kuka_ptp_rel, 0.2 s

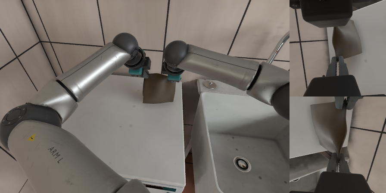R joints 89 -20 -88 47 52 -80 -19, 554 168 169, 61 -6 -79, 80 0 61, 6. L joints 72 65 -64 99 73 -64 -60, 542 279 187, 60 -17 -78, -79 -1 -61, 5. Torso joints 259. Camera 30 215 553, 72 10 -69, 14 -99 1

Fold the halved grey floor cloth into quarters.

R: GRIP(5.7)
L: GRIP(5.8)
